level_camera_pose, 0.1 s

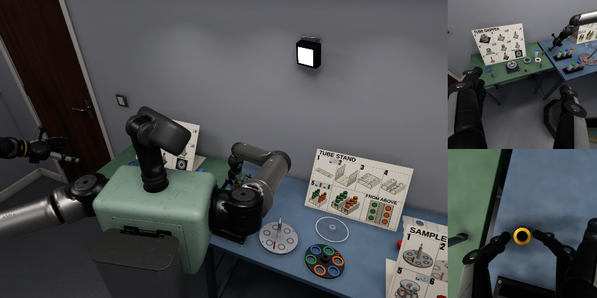R 36 1061 1184, 4 94 35, 99 0 -11, 38, tips 0 -30 145, 23 103 129, 0 26 146, -23 103 129. L -646 640 931, 58 54 61, 70 6 -72, 126, tips 0 76 145, 23 -74 147, 0 -74 147, -23 -74 147. Base. Camera 1092, -2 57 82, 100 4 0
R509765546504594535599500489038t500500500i500500500m500500500r500500500 L338660483558554561570506428126t500500500i500500500m500500500r500500500 B500500500

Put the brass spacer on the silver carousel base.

R509766546504594535599500489029t500505500m500495500
